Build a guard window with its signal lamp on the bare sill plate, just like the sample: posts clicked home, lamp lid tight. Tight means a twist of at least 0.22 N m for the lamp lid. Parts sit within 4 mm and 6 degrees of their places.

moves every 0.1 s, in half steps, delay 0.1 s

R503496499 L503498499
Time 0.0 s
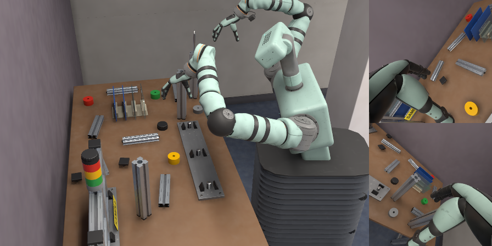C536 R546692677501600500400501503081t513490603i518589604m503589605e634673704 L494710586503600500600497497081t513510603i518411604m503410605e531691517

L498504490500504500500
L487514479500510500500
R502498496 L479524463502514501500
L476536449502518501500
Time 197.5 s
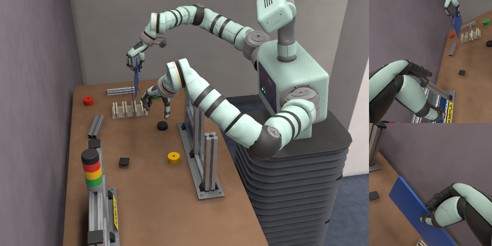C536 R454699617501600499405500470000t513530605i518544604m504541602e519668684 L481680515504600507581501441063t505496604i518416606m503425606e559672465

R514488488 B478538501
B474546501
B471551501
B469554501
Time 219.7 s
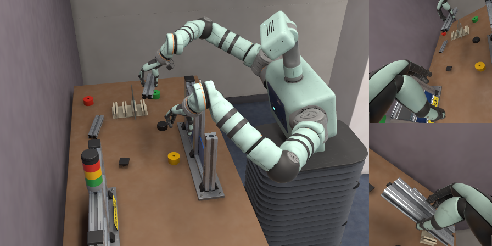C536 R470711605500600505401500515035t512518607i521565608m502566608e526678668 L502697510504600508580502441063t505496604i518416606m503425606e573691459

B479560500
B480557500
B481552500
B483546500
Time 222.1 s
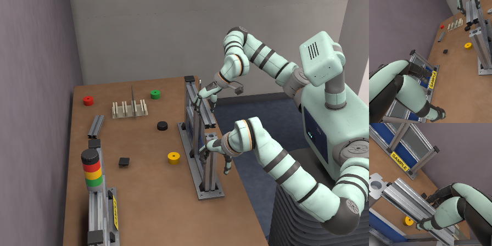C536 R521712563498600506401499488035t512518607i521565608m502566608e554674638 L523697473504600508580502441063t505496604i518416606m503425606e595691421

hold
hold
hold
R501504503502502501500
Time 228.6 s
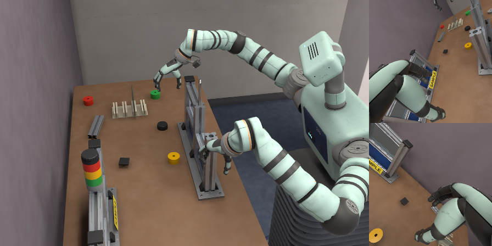C536 R484698586501600498401501489059t507504604i518575605m503576605e554680642 L523697473504600508580502441063t505496604i518416606m503425606e595691421

hold
hold
hold
hold
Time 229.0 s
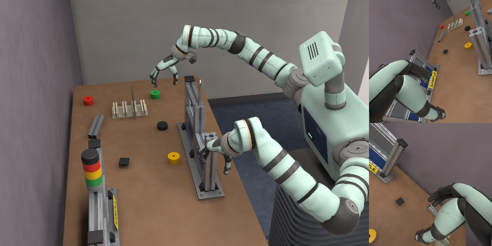C536 R483697588500600499401500490059t507504604i518575605m503576605e554680642 L523697473504600508580502441063t505496604i518416606m503425606e595691421

hold
R503498499
hold
R503496499
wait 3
B504494500
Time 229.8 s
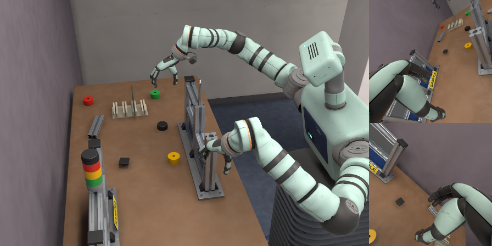C536 R483697587500600499401500490059t507504604i518575605m503576605e554680642 L523697473504600508580502441063t505496604i518416606m503425606e595691421

B511482500
R497502507 B519470501
B525461501
B529455501
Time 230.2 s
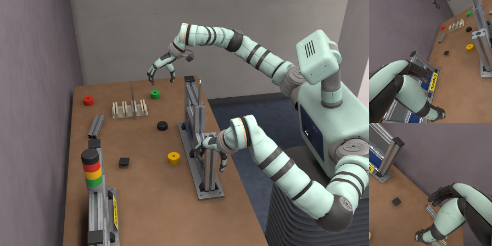C536 R476697594500600499401500489059t507504604i518575605m503576605e544681652 L517697480503600508581502441063t505496604i518416606m503425606e585691432

B530452501
B530452501
B527457501
B522465501
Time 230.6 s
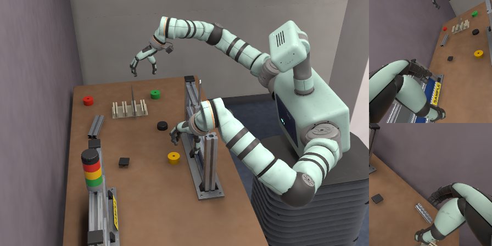C536 R458698613500600498401500489059t507504604i518575605m503576605e528680670 L499697499504600507581501441063t505496604i518416606m503425606e570691449

B516474501
B509486500
hold
hold
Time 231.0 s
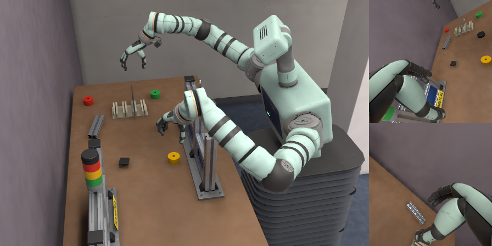C536 R450698622501600498401500489059t507504604i518575605m503576605e522680676 L491697508504600507581501441063t505496604i518416606m503425606e565691455

hold
hold
hold
hold
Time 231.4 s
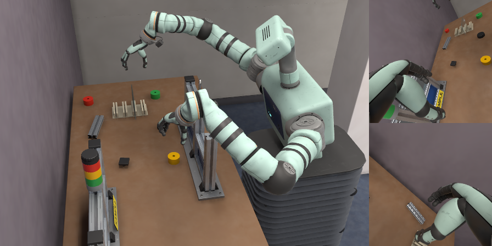C536 R451697621500600499401500489059t507504604i518575605m503576605e522680676 L492697506503600508581502441063t505496604i518416606m503425606e564691455

hold
hold
R496508516t506504501i500495501m500497500
R483524536500498500500t506509501i500490501m500491500
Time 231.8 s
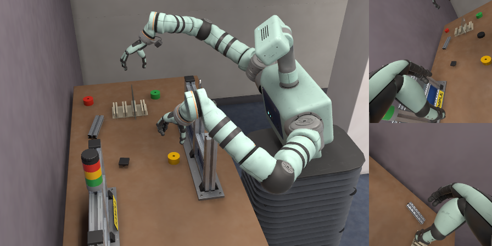C536 R451698621500600499401500489059t507504604i518575605m503576605e522681677 L492697506503600508581502441063t505496604i518416606m503425606e564691455

R475540554t505512501i500487500m500488500
R473550569500498500500t502511500i500489500m500488500
R475560580500498500500t501509500i500495500m500495500
R476570588502496501500t500503500i500496500m500494500
